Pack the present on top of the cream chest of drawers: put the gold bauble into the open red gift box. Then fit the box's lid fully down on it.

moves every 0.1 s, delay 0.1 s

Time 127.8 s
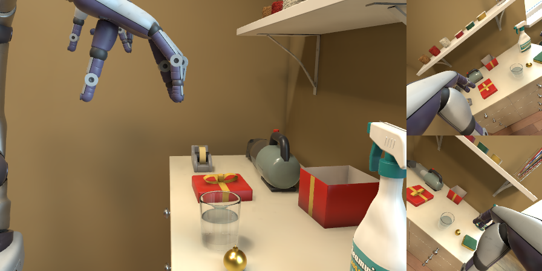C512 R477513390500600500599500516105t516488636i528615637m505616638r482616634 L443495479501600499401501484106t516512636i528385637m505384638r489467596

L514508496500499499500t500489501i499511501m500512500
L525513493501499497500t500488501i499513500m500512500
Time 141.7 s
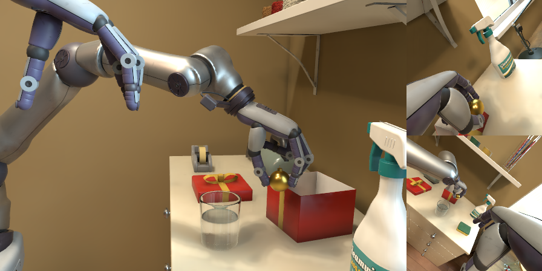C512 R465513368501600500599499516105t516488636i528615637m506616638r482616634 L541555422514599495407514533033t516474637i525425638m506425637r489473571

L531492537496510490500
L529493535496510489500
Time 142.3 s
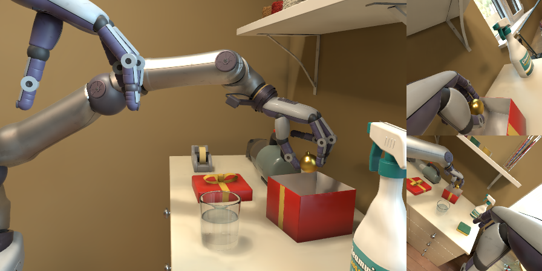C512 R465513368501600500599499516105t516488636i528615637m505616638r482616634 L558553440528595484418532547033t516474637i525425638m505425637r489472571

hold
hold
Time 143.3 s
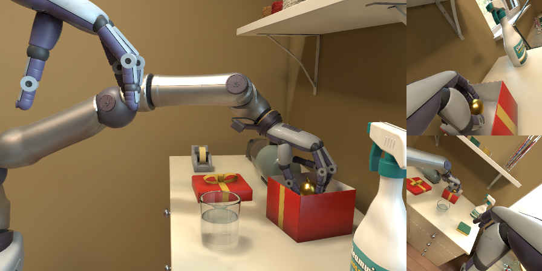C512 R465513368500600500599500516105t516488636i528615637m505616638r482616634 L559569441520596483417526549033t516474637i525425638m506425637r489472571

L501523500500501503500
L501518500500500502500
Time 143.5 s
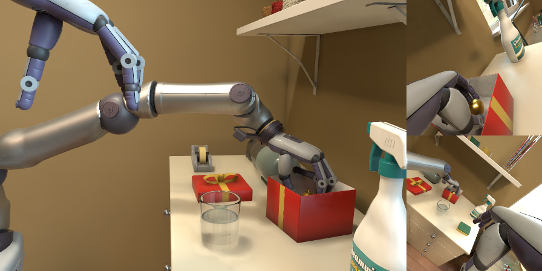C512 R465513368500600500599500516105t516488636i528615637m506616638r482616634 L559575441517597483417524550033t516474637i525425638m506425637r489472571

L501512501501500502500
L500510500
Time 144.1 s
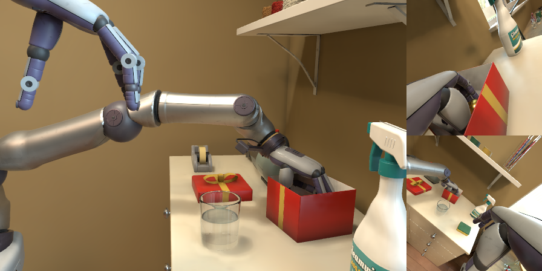C512 R465513368500600500599500516105t516488636i528615637m505616638r482616634 L559582441515598484416521550033t516474637i525425638m506425637r489472571

hold
L500500500t501491499i500506499m500504499
Lt500497500i500502500m500501500
Lt500501500i500499500m500499500
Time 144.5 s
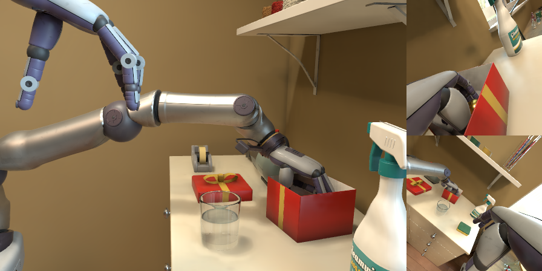C512 R465513368500600500599500516105t516488636i528615637m506616638r482616634 L559581441515598484416521550033t516474637i525425638m505425637r489472571

Lt500501500i500499500m500499500
Lt500502500i500498500m500498500
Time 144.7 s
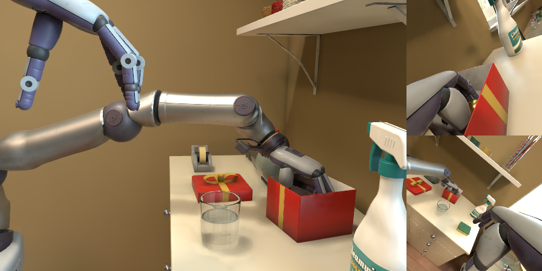C512 R465513368500600500599500516105t516488636i528615637m505616638r482616634 L559581441515598484416521550035t516476637i525425638m505424638r489472571

Lt500502500i500498500m500497500
Lt500504500i501494500m500495500r500500503
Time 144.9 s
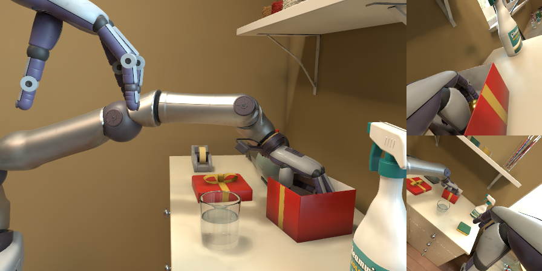C512 R465513368500600500599500516105t516488636i528615637m505616638r482616634 L559581441515598484416521550037t516477637i525424638m505423638r489472571

Lt500503500r500499510
Lm500497500
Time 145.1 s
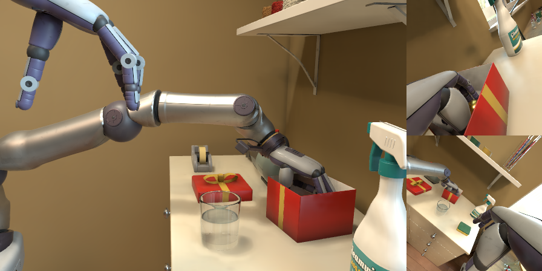C512 R465513368500600500599500516105t516488636i528615637m506616638r482616634 L559581441515598484416521550040t516478637i525422638m506421638r489473571

Lr500498510
Lr500498508
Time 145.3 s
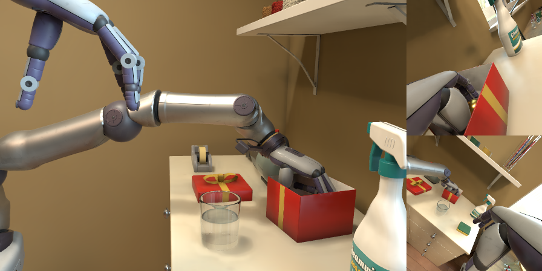C512 R465513368500600500599500516105t516488636i528615637m505616638r482616634 L559581441515598484416521550045t516480637i525418638m505418638r489472579

Lr500498507
L500498500
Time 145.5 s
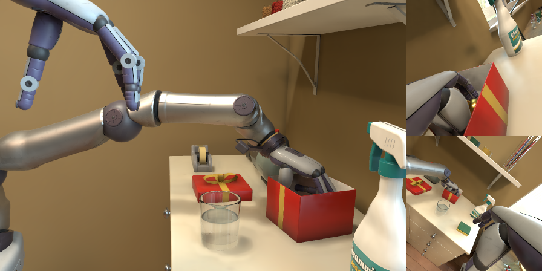C512 R465513368500600500599500516105t516488636i528615637m505616638r482616634 L559581441515598484416521550046t516480637i525418638m506418638r489471583

L500489500500500499500
L499478500500500497500
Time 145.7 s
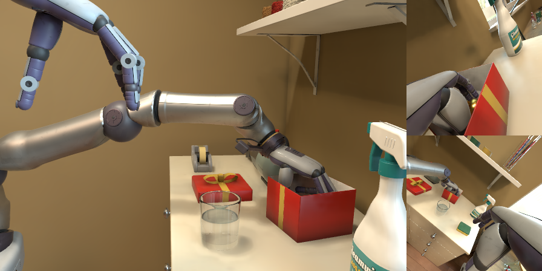C512 R465513368500600500599500516105t516488636i528615637m506616638r482616634 L559581441515598484416521550046t516480637i525418638m506418638r489470587

L498467500500499495500r500500501
L498458501499498494500
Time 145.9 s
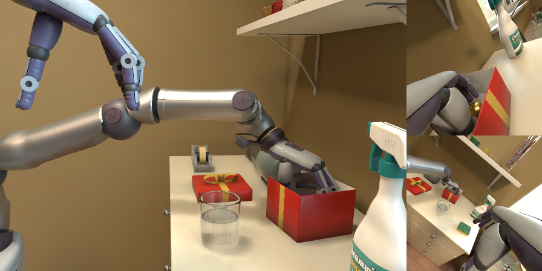C512 R465513368500600500599500516105t516488636i528615637m506616638r482616634 L559577441517597484416523550046t516480637i525418638m505418638r489470588

L496454503499498494500
L493457506500497496500
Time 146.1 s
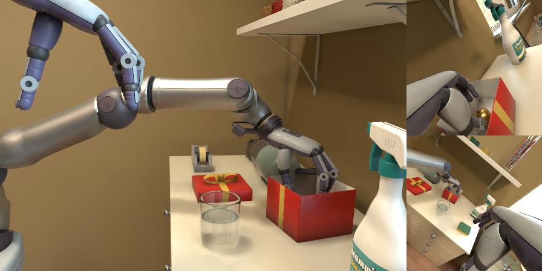C512 R465513368500600500599500516105t516488636i528615637m506616638r482616634 L559568441521596483417527549046t516480637i525418638m506418638r489470588

L493471506499494502500
L495487507499490509500
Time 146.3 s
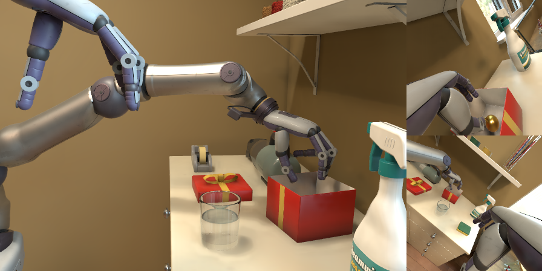C512 R465513368500600500599500516105t516488636i528615637m506616638r482616634 L557558442525595483417530547046t516480637i525418638m505418638r489470588

L494495509499487512500
L492496510499486512500
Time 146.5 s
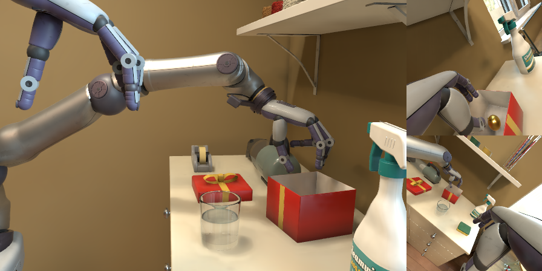C512 R465513368500600500599500516105t516488636i528615637m506616638r482616634 L556555444520597484412525540046t516480637i525418638m506418638r489470588

L490498512498486511500
L490500513498485510500
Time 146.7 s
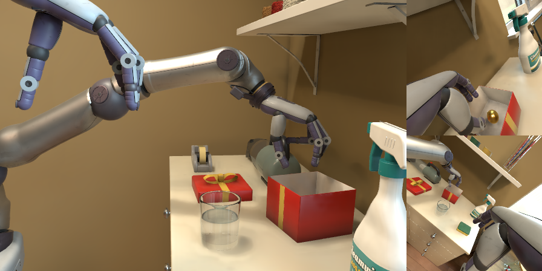C512 R465513368500600500599500516105t516488636i528615637m506616638r482616634 L554553446513598485406517530046t516480637i525418638m506418638r489470588

L488498515498484510500
L489500513498485510500
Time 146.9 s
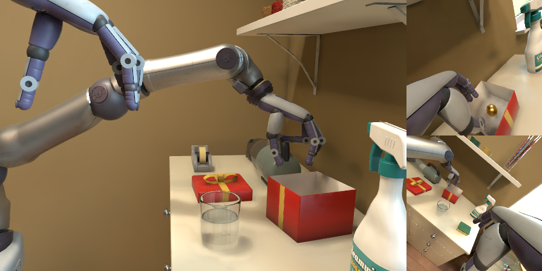C512 R465513368500600500599500516105t516488636i528615637m506616638r482616634 L552553449508598484402511519046t516480637i525418638m506418638r489470588

L488499514497485509500
L488500514497485509500
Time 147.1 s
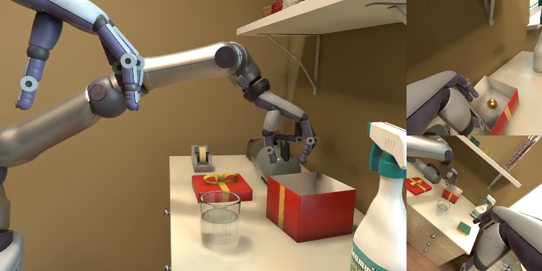C512 R465513368500600500599500516105t516488636i528615637m506616638r482616634 L549553452502599483400503508046t516480637i525418638m505418638r489470588

L488499515498485508500
L489499514499484508500
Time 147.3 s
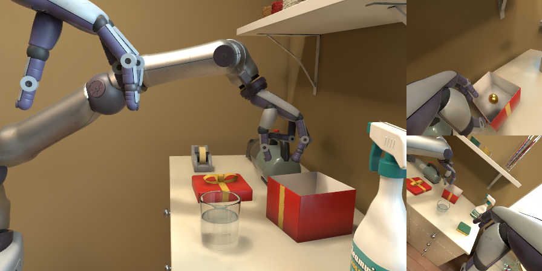C512 R465513368500600500599500516105t516488636i528615637m506616638r482616634 L546553455497598480400497496046t516480637i525418638m506418638r489470588

L488499513501484507500
L489500511503484506500
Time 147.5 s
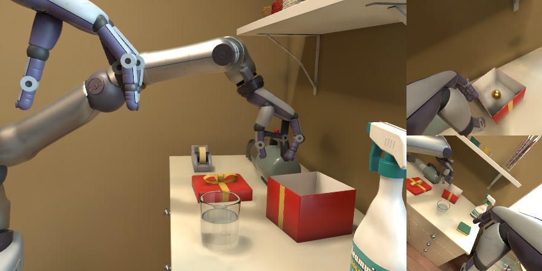C512 R465513368500600500599500516105t516488636i528615637m505616638r482616634 L544553459494598479402491484046t516480637i525418638m506418638r489470588

L488498512504484506500
L489499512505484506500
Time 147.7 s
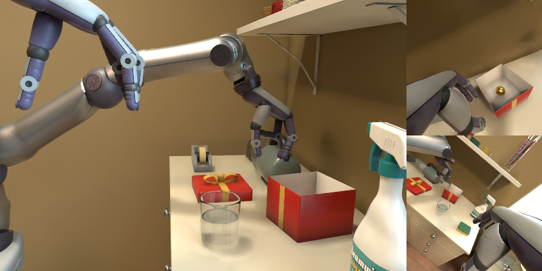C512 R465513368500600500599500516105t516488636i528615637m506616638r482616634 L541553461492598480405487472046t516480637i525418638m505418638r489470588

L489499512505483505500
L489500511504483504500
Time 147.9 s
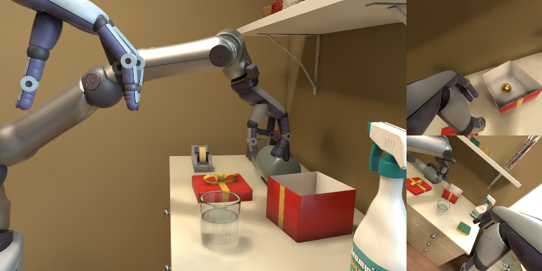C512 R465513368500600500599500516105t516488636i528615637m506616638r482616634 L539552464491598482410484459046t516480637i525418638m506418638r489470588

L488500512504483503500
L488499512505483503500
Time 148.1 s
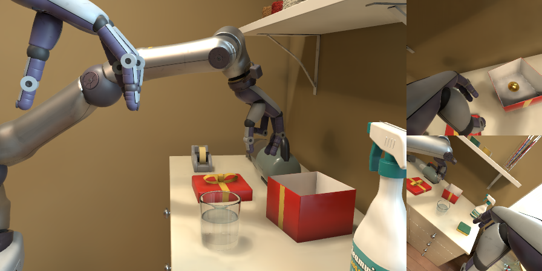C512 R465513368500600500599500516105t516488636i528615637m505616638r482616634 L537552467490598483417483447046t516480637i525418638m506418638r489470588

L488499512505483503500
L488499512504483503500
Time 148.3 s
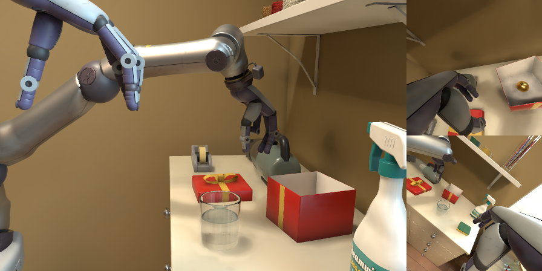C512 R465513368500600500599500516105t516488636i528615637m505616638r482616634 L534552470490598485425483436046t516480637i525418638m505418638r489470588

L487498514505483503500
L487500514506484503500
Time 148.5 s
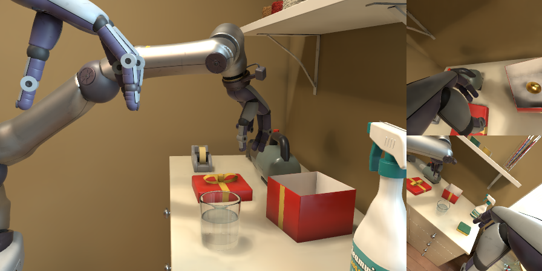C512 R465513368500600500599500516105t516488636i528615637m506616638r482616634 L532552473490599487435484426046t516480637i525418638m506418638r489470588

L484500515506484501500
L482499517507485499500
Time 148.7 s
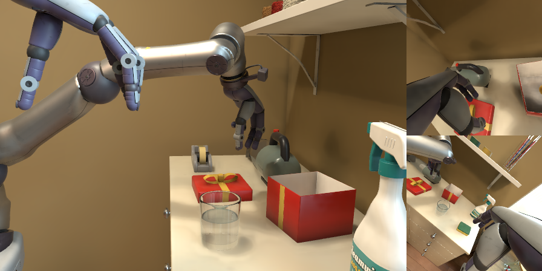C512 R465513368500600500599500516105t516488636i528615637m506616638r482616634 L529552476490599490445486418046t516480637i525418638m506418638r489470588

L482498518508486496500
L482500517509487493500
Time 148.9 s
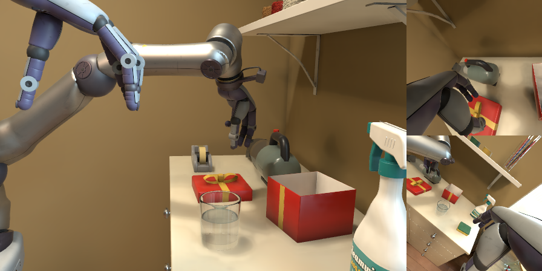C512 R465513368500600500599500516105t516488636i528615637m506616638r482616634 L525551480492599494455491411046t516480637i525418638m506418638r489470588

L483502515508488492500
L485505512508487492500
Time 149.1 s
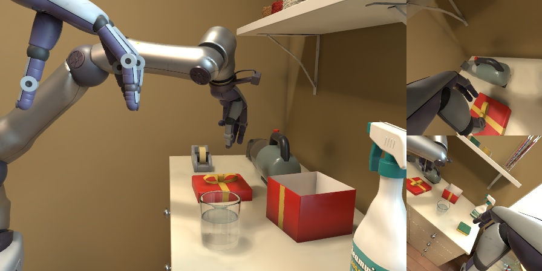C512 R465513368500600500599500516105t516488636i528615637m505616638r482616634 L522551485498600500464499407046t516480637i525418638m505418638r489470588

L488508510508487492500
L490510507508488492500
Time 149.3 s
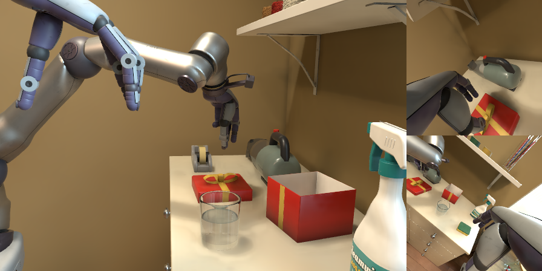C512 R465513368500600500599500516105t516488636i528615637m505616638r482616634 L519552488504600506473507404046t516480637i525418638m506418638r489470588

L493513506508489493500
L495515504507489493500
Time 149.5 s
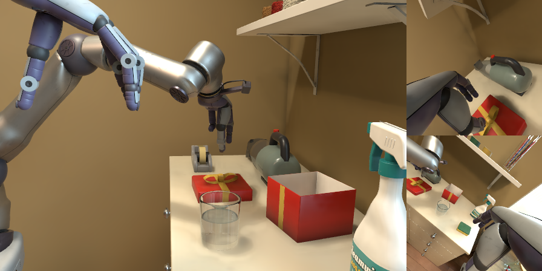C512 R465513368500600500599500516105t516488636i528615637m506616638r482616634 L517554490510599512483514402046t516480637i525418638m505418638r489470588

L496518502507489493500
L497518500507490494500
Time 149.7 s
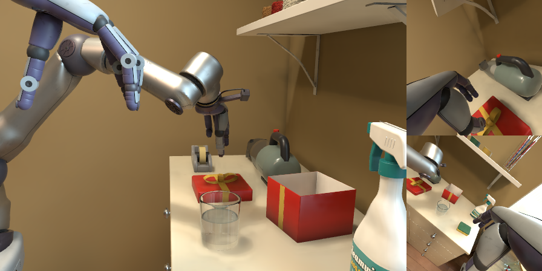C512 R465513368500600500599500516105t516488636i528615637m505616638r482616634 L516557491514597518492520402046t516480637i525418638m506418638r489470588

L499515499505492495500
L500510499503495497500
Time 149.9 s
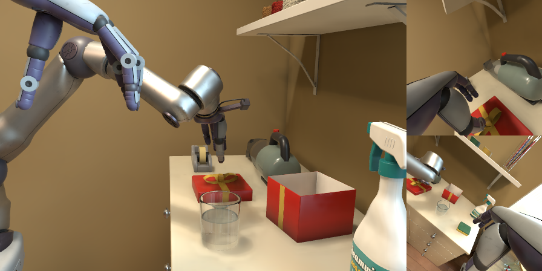C512 R465513368500600500599500516105t516488636i528615637m506616638r482616634 L515561491517595525501525403046t516480637i525418638m506418638r489470588

L500506500502498499500
hold
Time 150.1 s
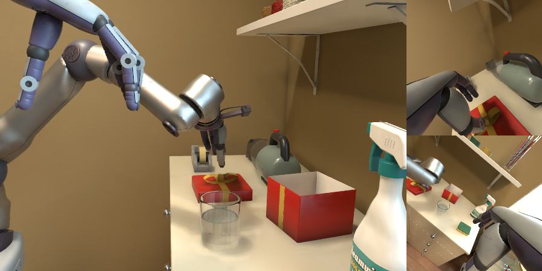C512 R465513368500600500599500516105t516488636i528615637m505616638r482616634 L515564491519594528505527404046t516480637i525418638m506418638r489470588

hold
hold
